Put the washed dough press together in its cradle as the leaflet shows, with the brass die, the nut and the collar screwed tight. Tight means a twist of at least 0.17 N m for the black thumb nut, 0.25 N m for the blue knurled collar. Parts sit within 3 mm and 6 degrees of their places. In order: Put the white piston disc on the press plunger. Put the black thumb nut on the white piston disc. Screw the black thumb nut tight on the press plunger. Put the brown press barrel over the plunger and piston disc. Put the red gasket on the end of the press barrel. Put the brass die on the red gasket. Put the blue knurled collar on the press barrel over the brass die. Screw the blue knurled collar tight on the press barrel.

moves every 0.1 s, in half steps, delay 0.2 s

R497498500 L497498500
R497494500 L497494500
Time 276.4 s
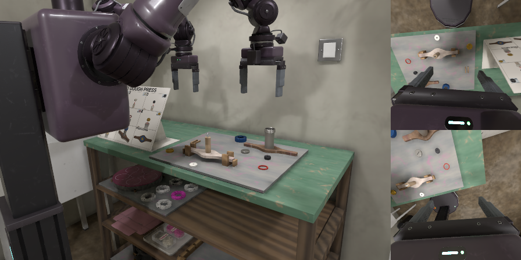C515 R549530448500600500567500426110e523447376 L490534514500600500433500574110e418458527

R497484500e501486507 L497486500e504488499
R496470498e503472506 L496472498e506472500
R496458498e503460506 L496458498e504462499
R497450497e500456508 L496450498e504458499
R499448499e497454508 L499448499e504456496
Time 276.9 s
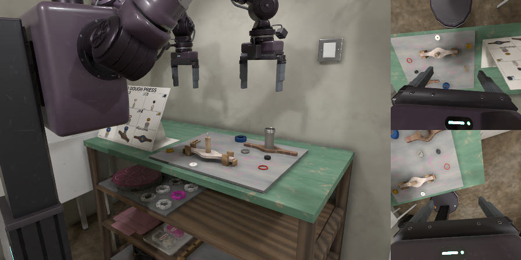C515 R549525448500600500567500426110e523444376 L490529514500600500433500574110e418455527

R497454500e500458508 L499454499e506458497
R497460500e502462509 L497460500e504462499
R497460500e501462507 L497460500e504462499
R497460500e501462507 L497460500e504464499
R496460498e501462507 L496460498e506464500
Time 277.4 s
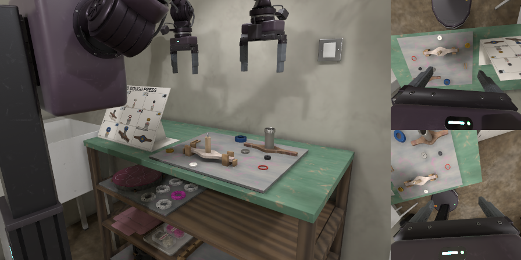C515 R549513448500600500567500426110e523432376 L490516514500600500433500574110e418443527

R496462498e504462507 L496462498e506464500
R497460500e502460509 L496460498e504462499
R497460500e502460509 L497460500e504462499
R497460500e501462507 L497462500e504462499
R496468498e504466507 L497470500e506466500
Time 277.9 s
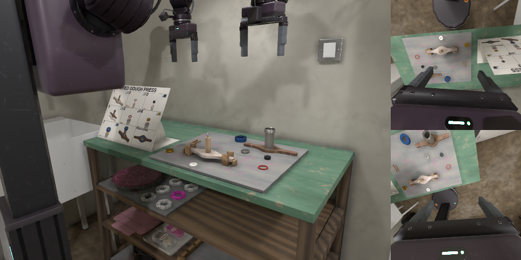C515 R549502448500600500567500426110e523421376 L490505514500600500433500574110e417432527

R496480498e507474507 L496480498e506474503
hold
hold
hold
hold
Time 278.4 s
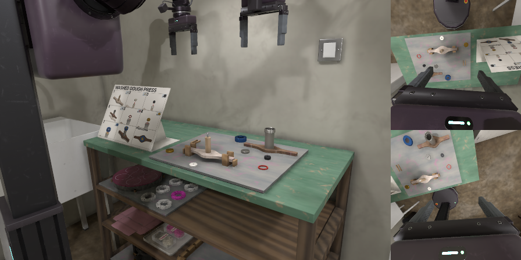C515 R549496448500600500567500426110e523413376 L490500514500600500433500574110e418424527

hold
B500500498
B501500490
L499498499 B503499477
R500498497 B504498464
B506498452
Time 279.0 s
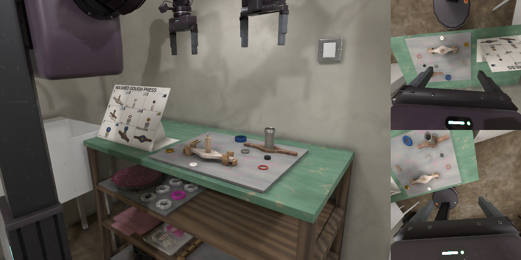C515 R549496447500600500567500426110e523414375 L491500514500600500433500574110e419425527

B507498442
B508497434
B508497429
B508497427
B508497428
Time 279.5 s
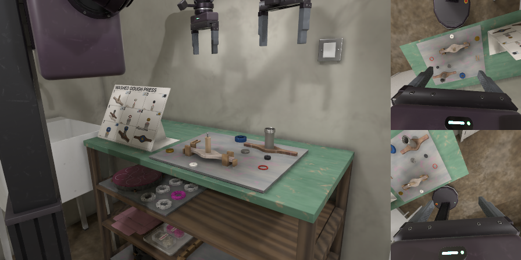C515 R556496425500600500553500415110e517414357 L510500501500600500447500585110e444425526

B508497431
B507497436
B506497443
B505498454
B504499465
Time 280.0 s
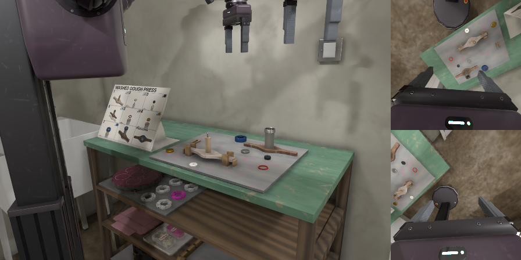C515 R557496385500600500526500403110e502414334 L536500471500600500474500597110e477424516

B503499478
B501500491
hold
hold
hold
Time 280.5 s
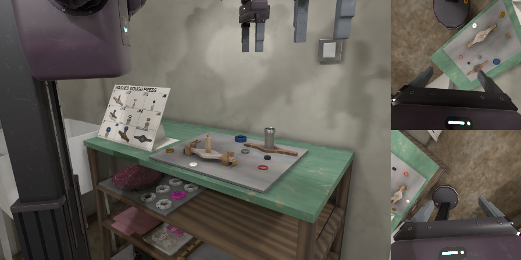C515 R555496370500600500514500401110e494414325 L544500458500600500486500599110e490424510

hold
hold
L486524505500500500460e495498505
L474552514500500500460e487496513
L460570521500500500460e488506524
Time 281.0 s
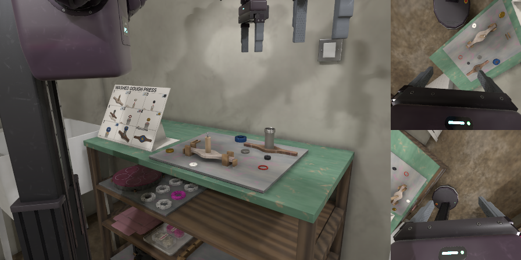C515 R555496371500600500515500401110e494414326 L543500458500600500485500599110e490424510

L449582525e492522535
L444590528498498500460e494538542
L444592528498498500460e498552545
L444588526500498500473e498552541
L444586526
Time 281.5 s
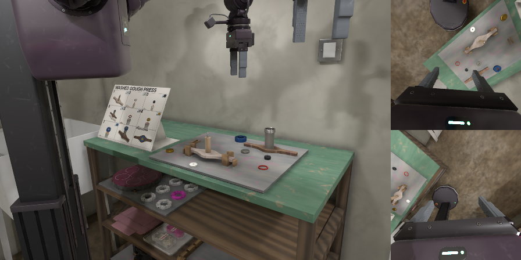C515 R555496371500600500515500401110e494414326 L534517463500600500485500599081e487428518

L447586524
L445588524e497558530
L444588526500498500500e494570534
L444586526e487584536
L449586525e482584533
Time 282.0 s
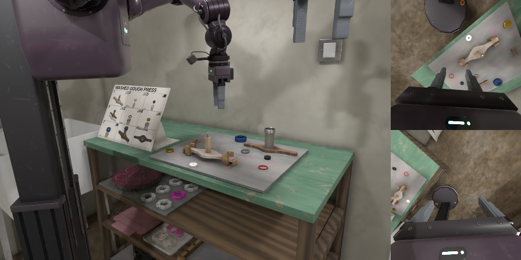C515 R555496371500600500515500401110e494414326 L518545470499600500484500599047e486443528

L450588527e472582532
Re505500505 L451588523e469578528
L452588521500498498500e471568520
L456588520e474558512
L463584518e473558510
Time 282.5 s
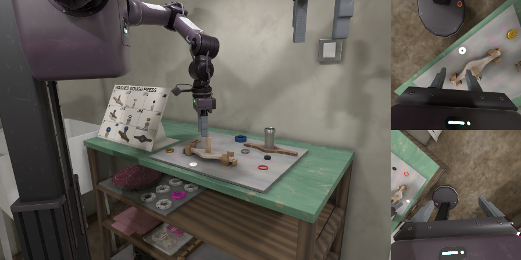C515 R555496371500600500515500401110e494414326 L504570477499600500483500599047e479465537

L472568512
L482548508
L493530502
L499516498
L499506496
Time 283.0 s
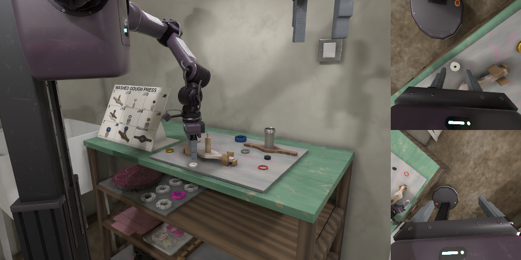C515 R555496371500600500515500401110e494414326 L496589481500600500482500598047e474479539

L499502498
hold
hold
hold
hold
L498498500
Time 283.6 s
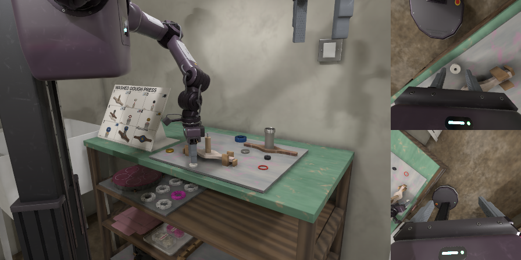C515 R555496371500600500515500401110e494414326 L496593481500600500482500598047e474480538

L496498499
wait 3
L498512500
L500526500500498500477
L500528498
L499522498500500500500
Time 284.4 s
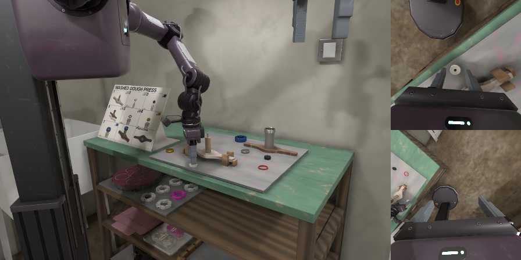C515 R555496371500600500515500401110e494414326 L496594481500600500482500598047e474480538

hold
L498502500
hold
hold
L498498500500500500494
hold
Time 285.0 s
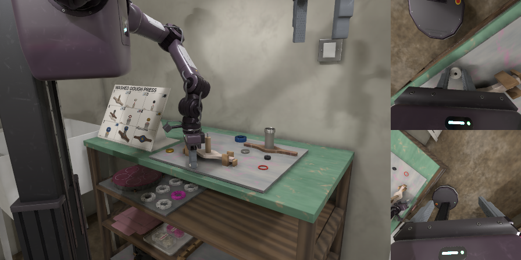C515 R555496371500600500515500401110e494414326 L496599481500600500482500598029e475483537

hold
L500476502500498500500
L501448504500496500500e493470513
L509424513500494500500e485458519
L517410523500492500500e476452521
L527408533500490500500
L537414544500490500500
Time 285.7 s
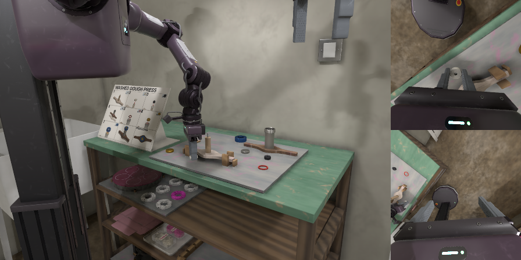C515 R555496371500600500515500401110e494414326 L496591482500600500480500598029e473478540

L541430551502490500500
L543450553502492500500
L535480541500494500500
L523506524500496500500
L510514511
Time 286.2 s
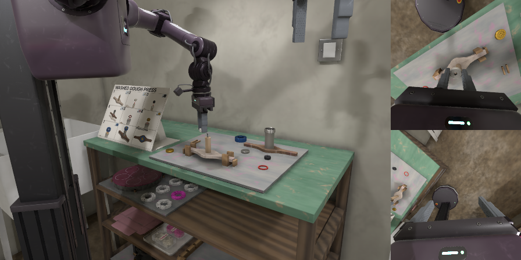C515 R555496371500600500515500401110e494413326 L507568494500600500470500596029e464467545

L501510502
L498504500
L496502499500498500500
hold
L499498498
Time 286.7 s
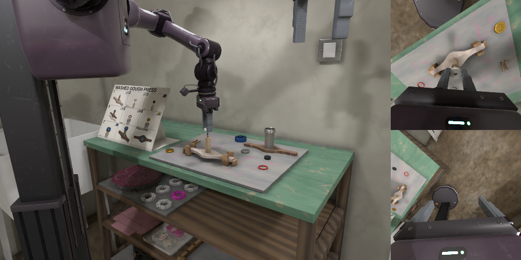C515 R555496371500600500515500401110e494413326 L510570498500600500469500595029e464468545

hold
hold
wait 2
L497500497
L495502495
L497508495
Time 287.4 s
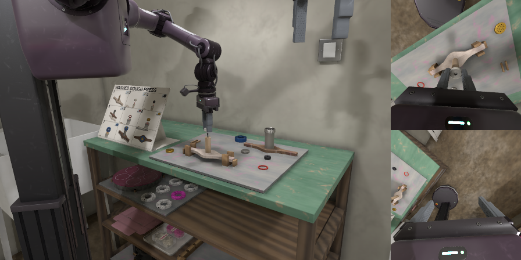C515 R555496371500600500515500401110e494413326 L510570498500600500468500595029e464468545

L498514500
L498520500
L497522497500500500515
L497516497500500500512
L498508500
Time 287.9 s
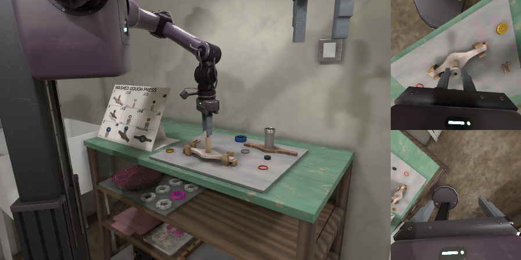C515 R555496371500600500515500401110e494413326 L510574497500600500468500595029e465469544

L498502500
hold
hold
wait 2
L498480500
L502464500e500482502
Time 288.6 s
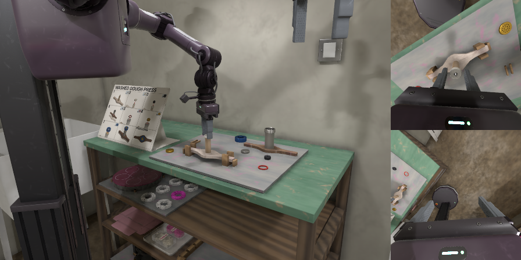C515 R555496371500600500515500401110e494413326 L510576497499600500468500595041e466470544

L519466498500498498500
L538476495500494500500
L563494493500488500500
L584510491500486500500
L591520491500484500500
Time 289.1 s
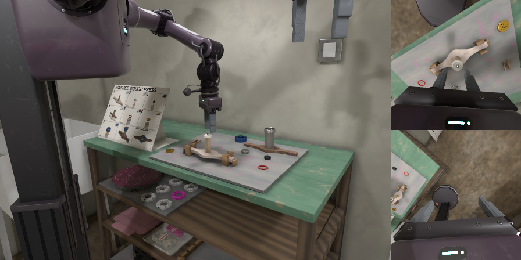C515 R554496371500600500515500401110e494414326 L514570497500600500466500594041e467468543

L593524489500484500500e574514448
L591530491500484500500e574514441
L590532493500486498500
L587536496500486498500
L587536496500484498500
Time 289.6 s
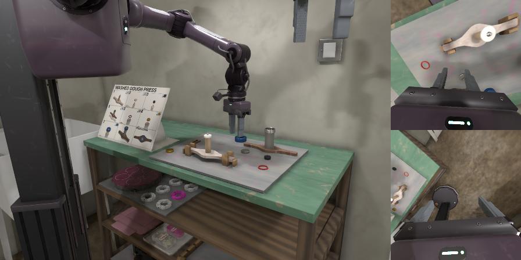C515 R555496371500600500515500401110e494413326 L540576495499600500452500588041e486471531

L579542496500484498500
L567544495500488498500
L545538494500490498500
L526530496500492498500
L508520500
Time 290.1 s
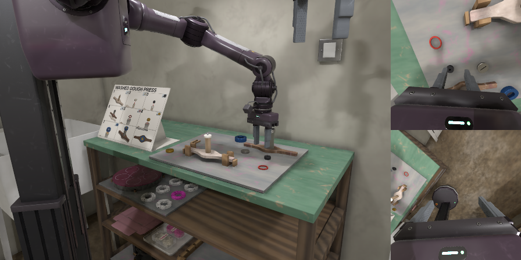C515 R555496371500600500515500401110e494413326 L563587494499600500440500580041e500481512

L498512501
L497506503
hold
hold
L496498499
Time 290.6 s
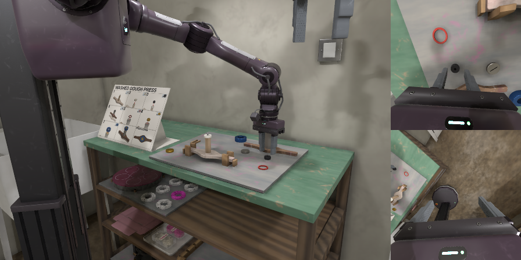C515 R555496371500600500515500401110e494413325 L567593493500600500438500578041e503485504

hold
hold
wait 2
L494498501
hold
hold
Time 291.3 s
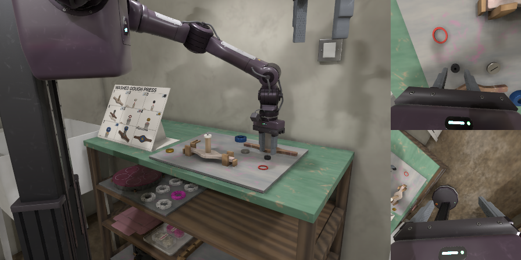C515 R555496371500600500515500401110e494413326 L567593493500600500438500578041e503485504

hold
L494510499
L495524497500500500460
L495526497
L497518497
